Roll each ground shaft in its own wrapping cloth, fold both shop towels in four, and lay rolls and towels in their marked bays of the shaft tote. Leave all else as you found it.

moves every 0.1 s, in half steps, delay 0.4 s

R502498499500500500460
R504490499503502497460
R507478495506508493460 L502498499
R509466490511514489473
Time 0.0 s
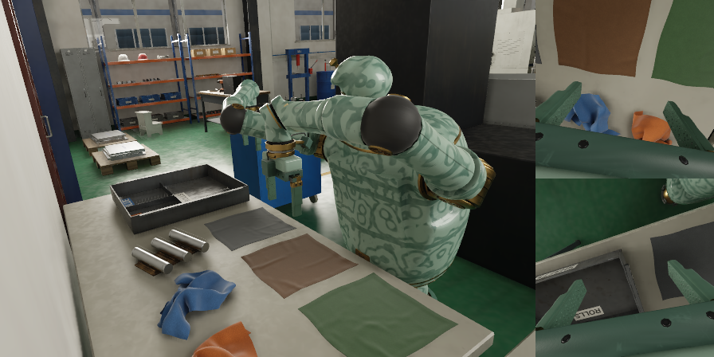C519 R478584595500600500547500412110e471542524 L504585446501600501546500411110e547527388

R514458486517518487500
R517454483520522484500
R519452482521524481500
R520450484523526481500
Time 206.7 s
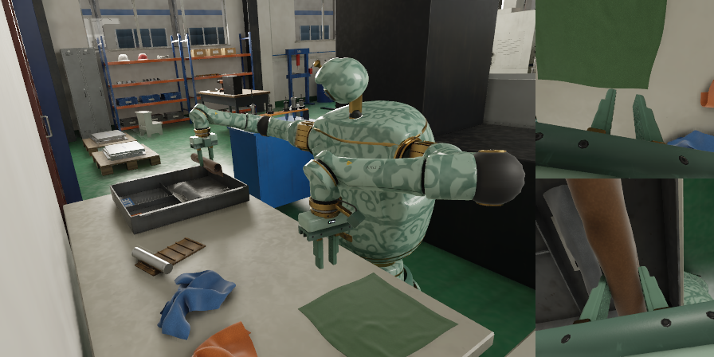C519 R424607621501600500583499556037e493569633 L525612422500600499408500460024e590552388

B510498500
B509498500
B507499500
B506499500
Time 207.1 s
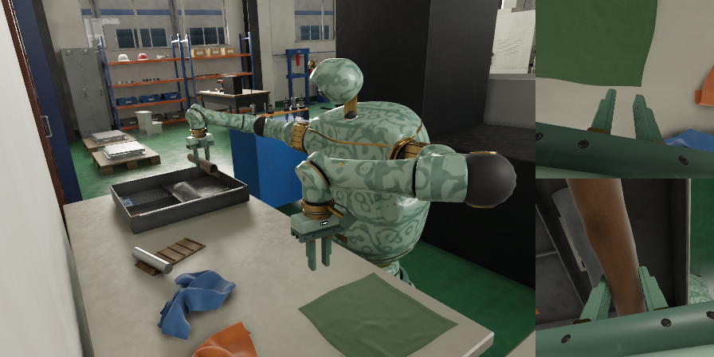C519 R420607620501600500583499556037e489569632 L521612421500600499408500460024e586552387

B504499500
B503499500
hold
B502500500
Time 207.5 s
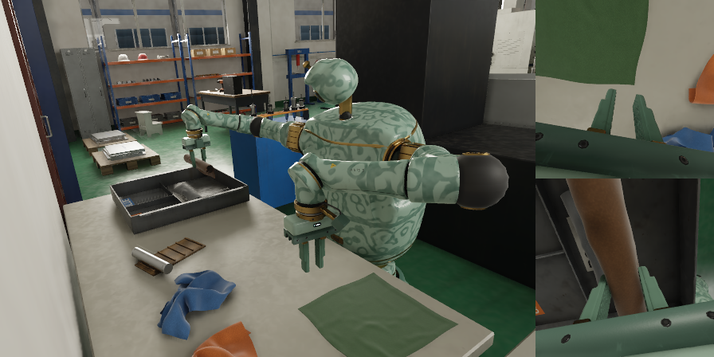C519 R416607619501600500583499556037e485569631 L518612420501600499408500460024e582552385

B504499500
B507498500
B508498500
B506499499
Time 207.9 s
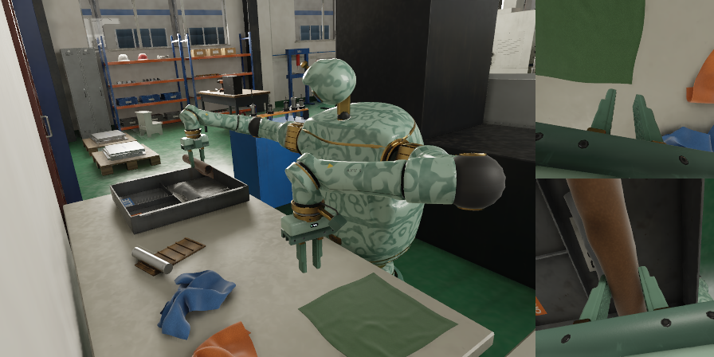C519 R415607618501600500583499556037e484569630 L516611419500600499408500460024e581552385

B504500500
hold
hold
hold
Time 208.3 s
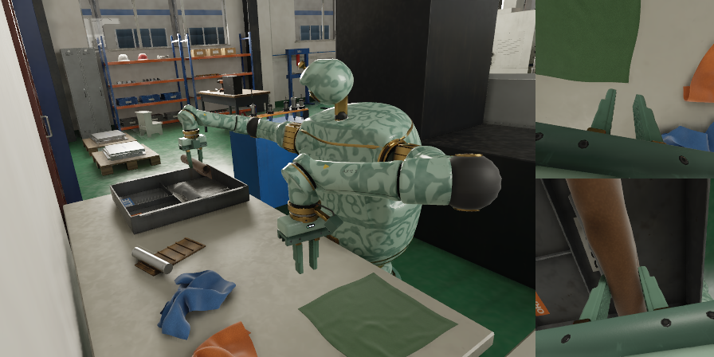C519 R412607617501600500583499556037e482569630 L514612418500600499408500460024e578552384

hold
hold
hold
hold
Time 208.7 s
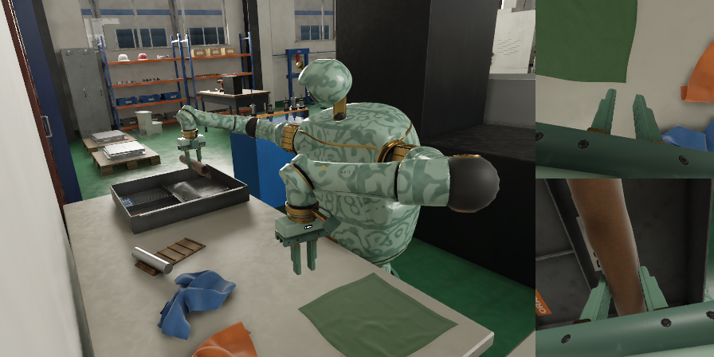C519 R412607617501600500583499556037e481569629 L513612418500600499408500460024e578552384

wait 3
R502504499499500503500
R500512500498500505500
R500520500494500507500
R498524501493500509500
R498530501494500511500
R499532498494500511500
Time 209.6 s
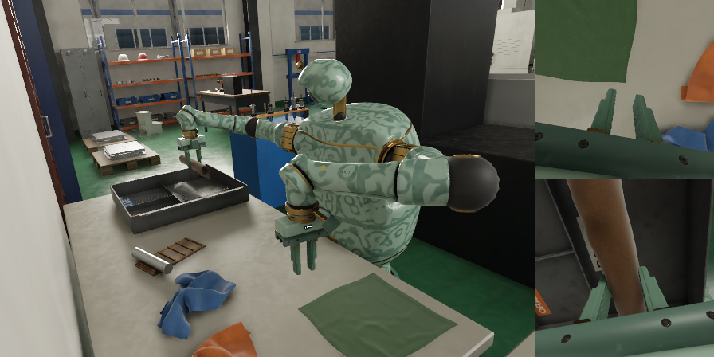C519 R412607617500600500583500556037e481570629 L513611418500600499408500460024e578552384

R499534498494500511500
R499534498494500511500
R500534500492500512500
R500532500492500512500
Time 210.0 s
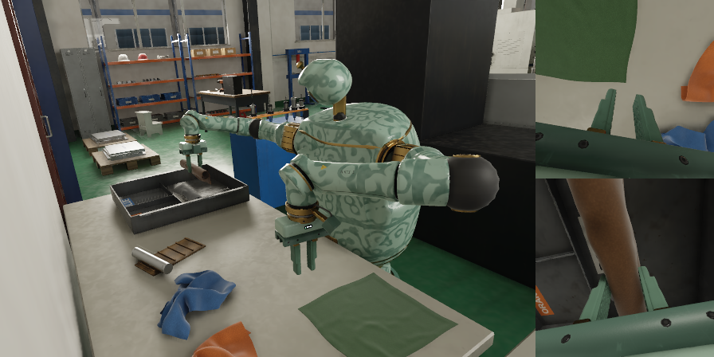C519 R411613617494600496583507556037e485572631 L513611418500600499408500460024e578552384

R503532501493500509500
R504534500495500508500e521522505
R506534504496500506500e517522504
R509532507497500503500
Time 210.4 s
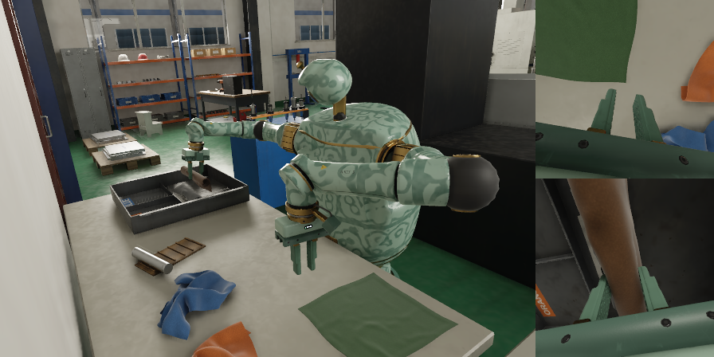C519 R410621616486599491582517555037e490574634 L513611418500600500408500460024e578552384

R517528511500500500500
R522520513503500497500
R523516515505498492500
R523514515508500488500
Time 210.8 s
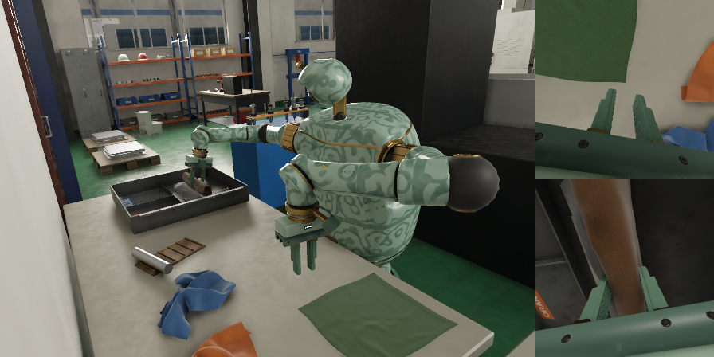C519 R411629617480597486581524554036e494579635 L513611418500600499408500460024e578552384

R517510511510500488500
R514506508510500488500
R508502505508500486500
R505502502508500488500
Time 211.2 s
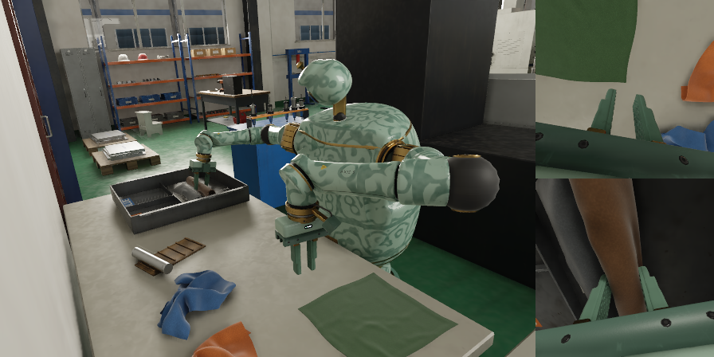C519 R415634619482598488581522555036e497579636 L513611418500600499408500460024e578552384

R503500501508500488500
R503500501507500491500
R502498499504500494500
R503498501502500495500
